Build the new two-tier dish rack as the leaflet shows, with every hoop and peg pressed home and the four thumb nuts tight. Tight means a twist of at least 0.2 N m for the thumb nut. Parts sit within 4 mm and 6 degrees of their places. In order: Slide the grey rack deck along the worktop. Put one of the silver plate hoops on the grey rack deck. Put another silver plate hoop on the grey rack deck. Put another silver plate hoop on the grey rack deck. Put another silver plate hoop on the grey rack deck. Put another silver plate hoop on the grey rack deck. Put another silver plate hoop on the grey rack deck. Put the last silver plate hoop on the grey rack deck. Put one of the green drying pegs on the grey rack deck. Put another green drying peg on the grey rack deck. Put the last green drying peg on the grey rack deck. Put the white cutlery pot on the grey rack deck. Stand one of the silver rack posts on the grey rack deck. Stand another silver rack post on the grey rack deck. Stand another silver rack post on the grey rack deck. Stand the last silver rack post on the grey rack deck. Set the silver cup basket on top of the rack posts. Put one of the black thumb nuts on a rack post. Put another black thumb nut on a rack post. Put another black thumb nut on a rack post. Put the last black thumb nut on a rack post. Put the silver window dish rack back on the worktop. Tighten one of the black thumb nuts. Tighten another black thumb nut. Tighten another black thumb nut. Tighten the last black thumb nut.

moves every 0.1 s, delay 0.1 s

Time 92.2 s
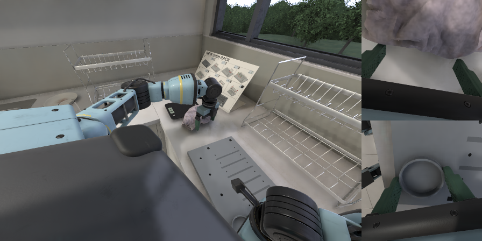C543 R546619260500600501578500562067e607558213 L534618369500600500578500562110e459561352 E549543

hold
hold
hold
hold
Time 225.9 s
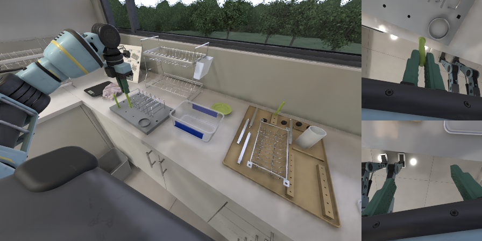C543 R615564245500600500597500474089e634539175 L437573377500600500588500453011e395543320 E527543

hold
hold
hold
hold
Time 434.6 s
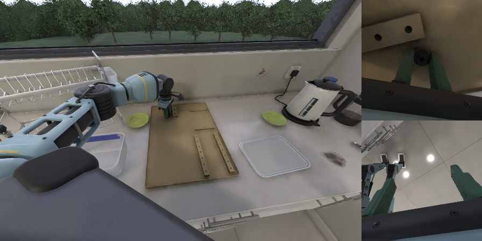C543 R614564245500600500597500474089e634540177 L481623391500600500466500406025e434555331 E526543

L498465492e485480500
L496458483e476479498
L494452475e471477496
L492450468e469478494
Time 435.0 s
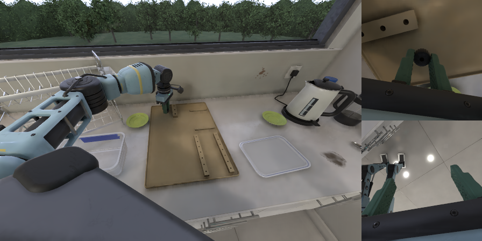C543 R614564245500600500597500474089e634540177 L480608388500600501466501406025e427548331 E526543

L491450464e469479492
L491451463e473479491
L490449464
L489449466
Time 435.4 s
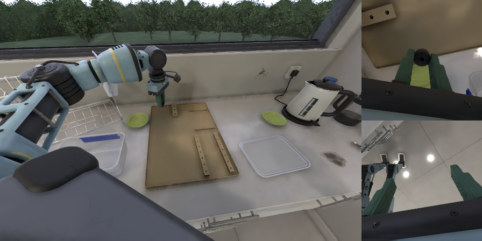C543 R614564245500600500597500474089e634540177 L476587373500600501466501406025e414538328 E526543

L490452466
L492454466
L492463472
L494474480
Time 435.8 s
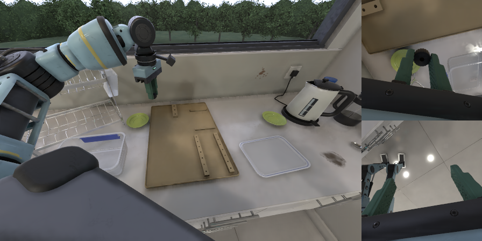C543 R615564245500600500597500474089e634540177 L472565358500600501466501406025e406531324 E526543

L497486490
hold
hold
hold
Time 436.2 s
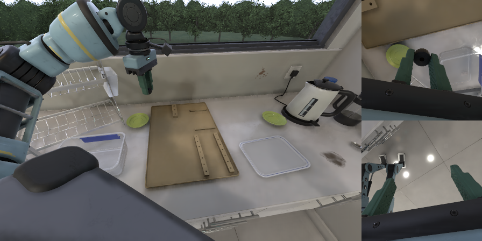C543 R615564245500600500597500474089e634540177 L470558353500600500466500406025e404529322 E526543

B500500501
B499503508
B496509521
B494516537
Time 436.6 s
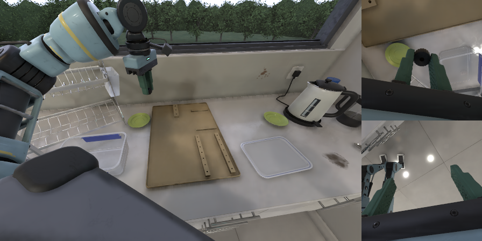C543 R614565245499600500597500474089e634540176 L470558353500600500466500406025e405529323 E526543

B491521550
B489525560
B488527566
B487528569
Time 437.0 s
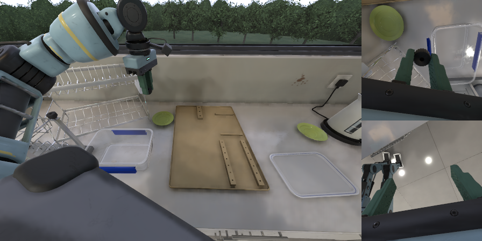C543 R615564245500600500597500474089e635540173 L470558353500600500466500406025e409529324 E526543

B487528569
B488526564
B490522555
B493518544
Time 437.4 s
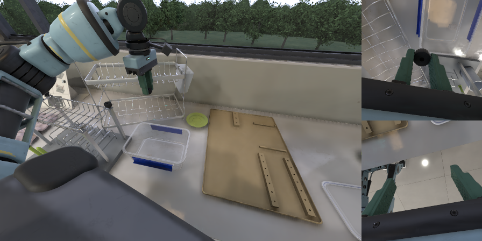C543 R615564245500600500597500474089e635540173 L470558353501600500466500406025e408529324 E527543

B495512531
B497506516
B500504508
B501507514
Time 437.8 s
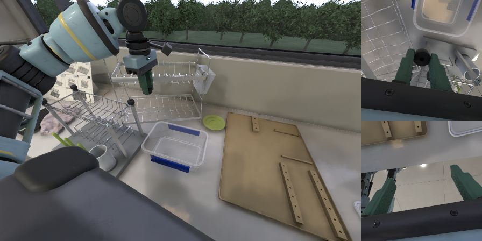C543 R615564245500600500597500474089e634540176 L470558353501600500466500406025e405529323 E527543

B501514530
B501521545
B501527556
B501531563
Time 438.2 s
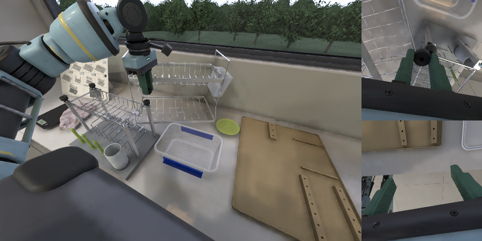C543 R614565245500600500597500474089e634540173 L470558353500600500466500406025e407529324 E526543

B501533568
B501532568
B501530564
B501527556
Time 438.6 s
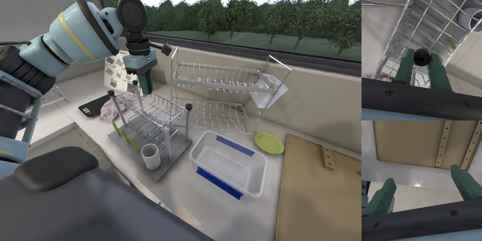C543 R615564245500600500597500474089e635540172 L470558353500600500466500406025e408529323 E526543

B501522546
B501515533
B501508519
hold
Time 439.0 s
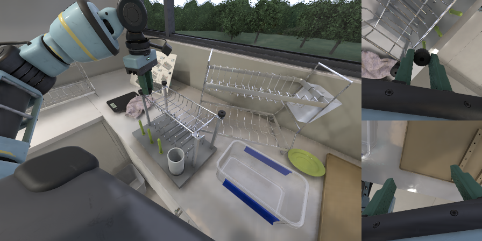C543 R615564245500600499597500474089e635540175 L470558353501600500466500406025e406529323 E527543

hold
hold
hold
hold
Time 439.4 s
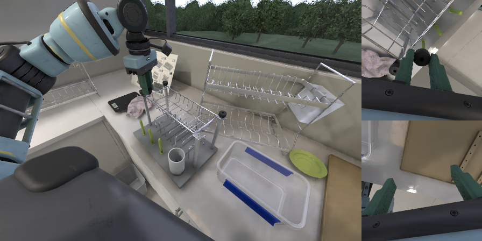C543 R615565245500600500597500474089e634540177 L470558353500600500466500406025e404529323 E526543

hold
hold
hold
hold
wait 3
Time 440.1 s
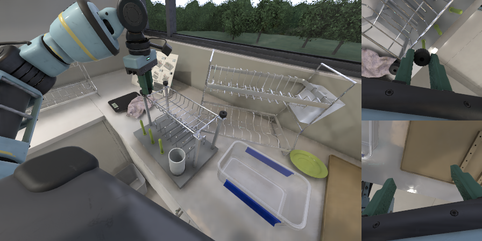C543 R615564245500600500597500474089e634540177 L470558353500600500466500406025e404529323 E526543

L502500498
Re501500500 L510500491e503492500
L520499482e509487501
L529497472500501500500e516488504
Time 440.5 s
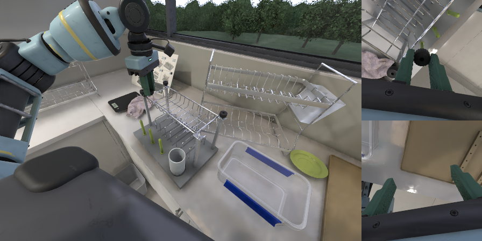C543 R615564245500600500597500474089e634540177 L473558350500600500466500406025e405528322 E526543

L536496464
L539497462
L540498462500501500500
L541499461e535488506
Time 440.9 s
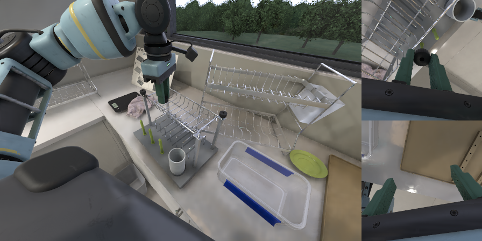C543 R615564245500600500597500474089e634540177 L491557332500600501465500407025e417522326 E526543

L541499461499501500500e537486504
L540499462
L537498465500501499500
L530499472500501499500
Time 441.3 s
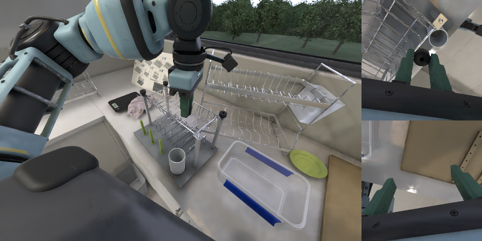C543 R615565245500600500597500474089e634540177 L507557317499600500464500407025e430518327 E526543

L521498480
L510499490
hold
L500500500
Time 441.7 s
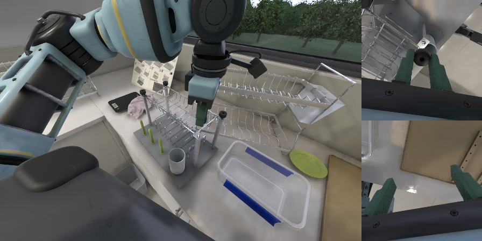C543 R615565245500600500597500474089e634540177 L515556310500600500463500407025e441516327 E526543

hold
L500501500
L500510499
L499521498e498506502
L498523499
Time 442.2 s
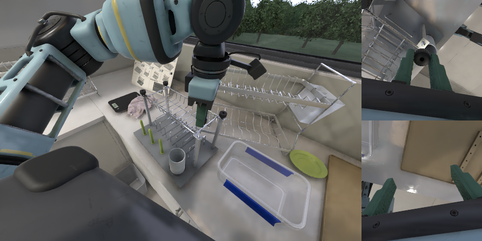C543 R615565245500600500597500474089e634540177 L515558310500600500463500407025e441517327 E526543

L499519499
L499516499
L500513500
L500507501
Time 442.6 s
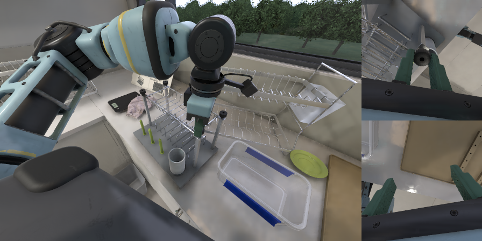C543 R614564245500600500597500474089e634540177 L514566309500600500463500407025e440520328 E526543

hold
L500500500
hold
L500501500500501500514
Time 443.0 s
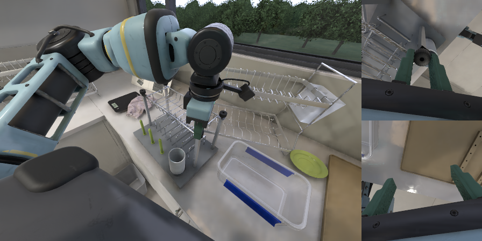C543 R614564245500600500597500474089e634540177 L514568309500600500463500407025e439521329 E526543

L500501500500501500513
L500500500
hold
hold
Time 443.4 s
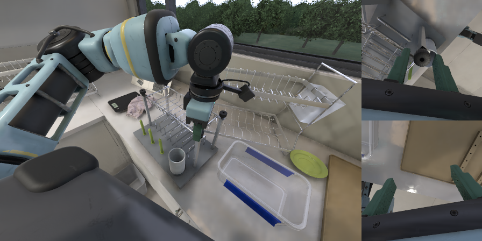C543 R614564245500600500597500474089e634540177 L514568309500600500462500407038e440521329 E526543

hold
hold
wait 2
L499487499
L497474497
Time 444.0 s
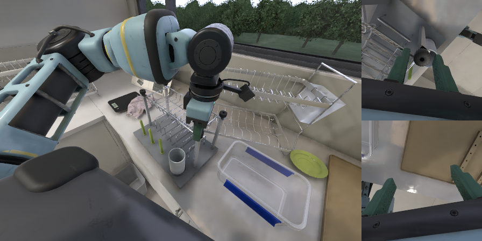C543 R614564245500600500597500474089e634540177 L514568309500600500462500407038e440521329 E526543

L493464493
L489461489e495479492
L489464489e494478491
L492471491
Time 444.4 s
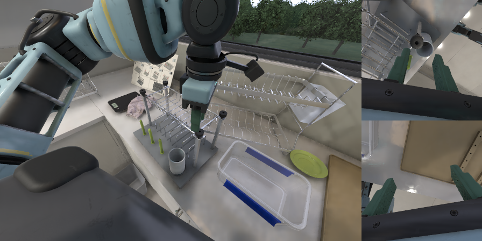C543 R614564245500600500597500474089e634540177 L511554306500600500462500407038e438514326 E526543

L495484495
hold
hold
hold
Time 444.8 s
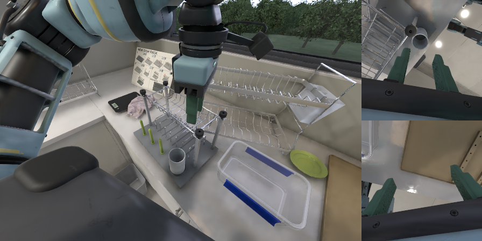C543 R615564245500600500597500474089e634540177 L509546304500600500462500407038e436510324 E526543

B500502498
B501507493
B502514486
B503521479
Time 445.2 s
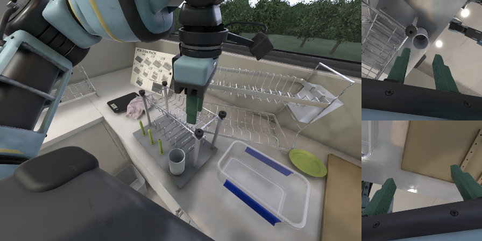C543 R614565245500600500597500474089e634540178 L509546304500600500462500407038e436510324 E526543

B504526473
B505530469
B505532468
B505532468
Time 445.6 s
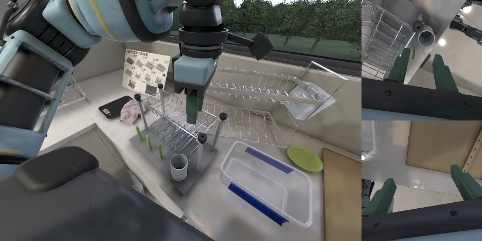C543 R615564245500600500597500474089e636540178 L509546304500600500462500407038e437510323 E526543

B505530470
B504526473
B503520479
B502514485
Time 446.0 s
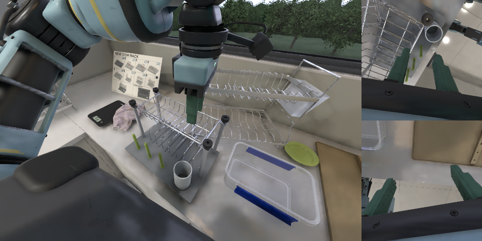C543 R615564245500600500597500474089e636540177 L509546304500600500462500407038e437510323 E526543

B501507492
hold
hold
hold
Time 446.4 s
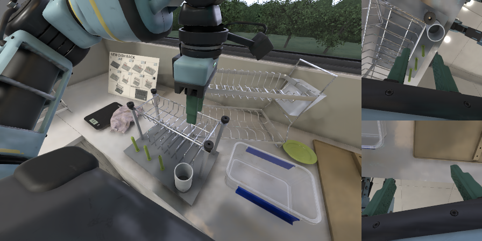C543 R615564245500600500597500474089e634540177 L509546304500600500462500407038e437510324 E526543

hold
hold
hold
hold
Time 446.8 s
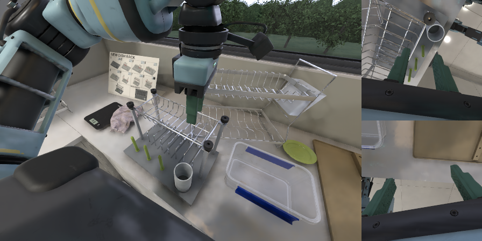C543 R615564245500600500597500474089e634540177 L509546304500600500462500407038e437510324 E526543

hold
hold
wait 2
R501495515503499499490 L501499505502495499540
R502489531507499499500 L502497511505489499540
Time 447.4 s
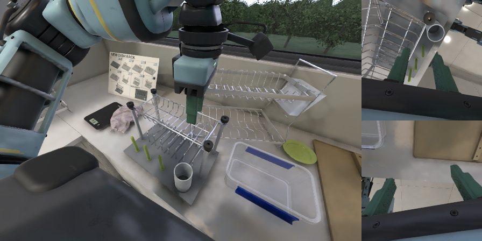C543 R615564245500600500597500474089e634540177 L509546304500600500462500407038e437510324 E526543

R502485544510498498500 L502495517507484498540
R503483552512498498500 L502494521508480496500
R504482557513498498500 L503492523509477495500
R504480558514497497500e499493533 L503492524510477494500
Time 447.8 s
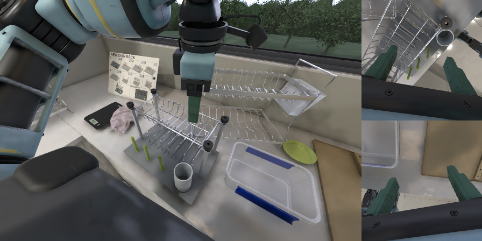C543 R616558263502599514597501477079e635539189 L510544311503599510485510402080e435508323 E526543

R505479559515497497500e497492533 L503492522509479494500
R506478559515498497500e495493533 L502492521508481494500e497492495
R504479559514498497500e494493534 L501493520508481494500e497491495
R502477560515497497500 L502493520509481493500
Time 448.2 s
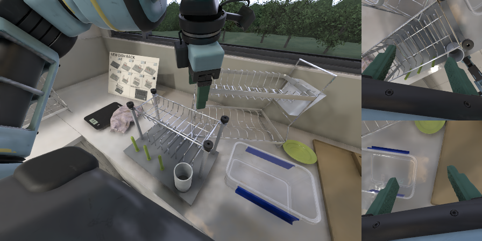C543 R618549289505594534598502481079e634535205 L511541321506597525519524405080e434504321 E526543

R503479560515497497500 L503493522509479492500
R504479559515498497500 L503492523509478491500
R504478559515498497500 L503491524509478489500
R504477559514497497500e484492533 L503491524509479488500
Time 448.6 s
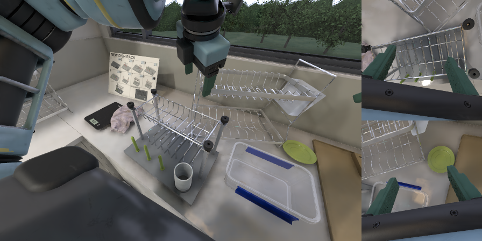C543 R619540315506584553599502485079e630533221 L512538331506592540551531420080e433502320 E526543

R504477557514497497500e483491531 L501491523509481489500
R504478553514498497500e483492528 L501492520508483489500
R503484543511499498500e484498524 L502493519507484489500
R502486531509499498500e488497517 L502492520508484488500
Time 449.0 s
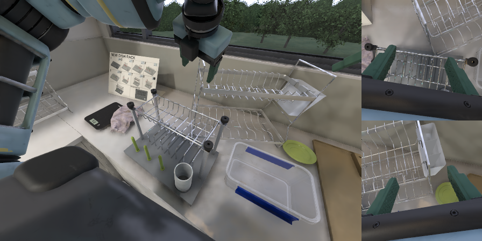C543 R621531340507572569599501490079e622530235 L513534341508584553577529443080e433501319 E526543

R501492517e493498509 L502492521509482487500e500496498
L502491523509481485500e501496498
L503489523509483485500
L502493521508484486500
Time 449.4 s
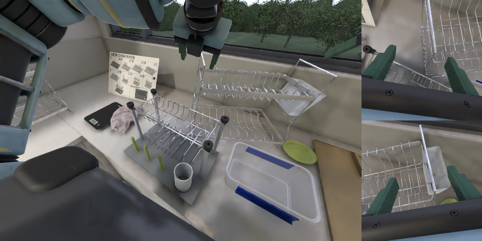C543 R621526349507566575600500491079e618529241 L514530351508575566594516470080e433500318 E526543

L502492517507488488500
L501495511505492492500
L500497505502496496500
hold
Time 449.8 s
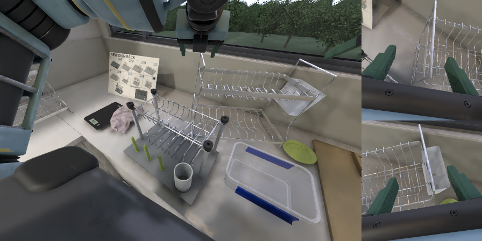C543 R621527349507566575600500491079e618529241 L515527358507566574600501491080e434500319 E526543

hold
hold
hold
hold
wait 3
